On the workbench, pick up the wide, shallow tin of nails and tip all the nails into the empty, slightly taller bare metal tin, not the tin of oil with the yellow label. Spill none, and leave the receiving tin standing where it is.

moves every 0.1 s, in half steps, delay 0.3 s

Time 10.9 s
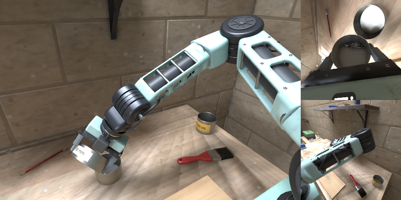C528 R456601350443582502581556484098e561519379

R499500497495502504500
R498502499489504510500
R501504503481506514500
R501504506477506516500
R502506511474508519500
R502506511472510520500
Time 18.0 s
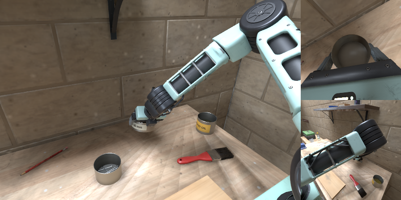C528 R495613416471577557594513530098e575511376

R539526568515496495500
R531530554511496498500
R517530533
R509528515503500499500
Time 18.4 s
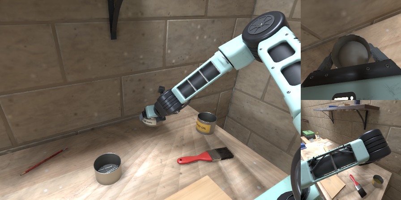C528 R505618436473569567593503535098e581520379

R502522501
R499516497
hold
hold
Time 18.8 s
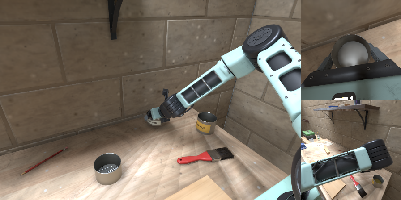C528 R509624443472567569593500537098e583526380

hold
R499498497500500500514
hold
hold
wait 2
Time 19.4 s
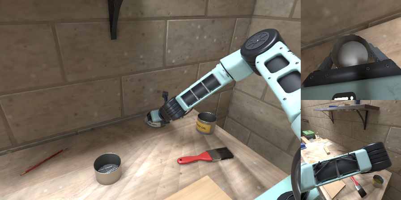C528 R509626443473567569593500537098e582528381

hold
R503490492
R506480480
R511464469
R515452459
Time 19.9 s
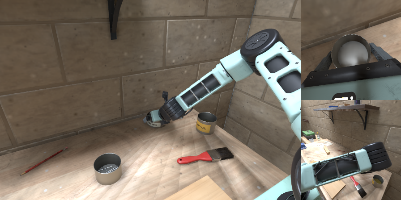C528 R509626443473567569593500537110e583528381

R518438454
R517426449
R517422452
R514428457
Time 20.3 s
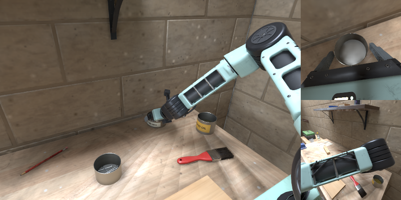C528 R511620437473567569593500537110e586519378

R513436466
R509446472
R507464483
R502482489
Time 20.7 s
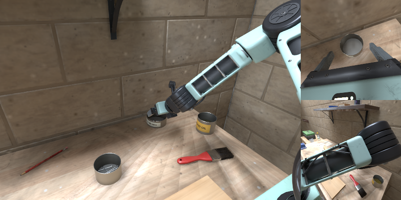C528 R514607429473567569593500537110e589509373

hold
hold
hold
hold
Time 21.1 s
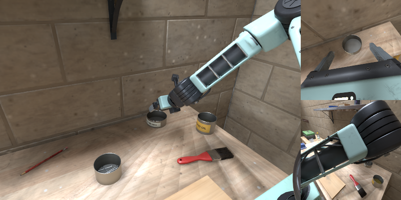C528 R516600425473567569593500537110e590501368

hold
hold
hold
hold
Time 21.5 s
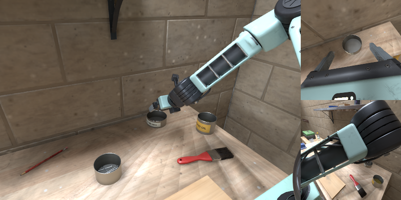C528 R516600425473567569593500537110e590501368

hold
hold
hold
hold
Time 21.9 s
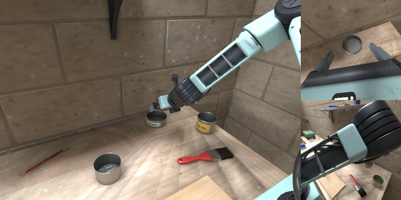C528 R516600425473567569593500537110e590501368

done
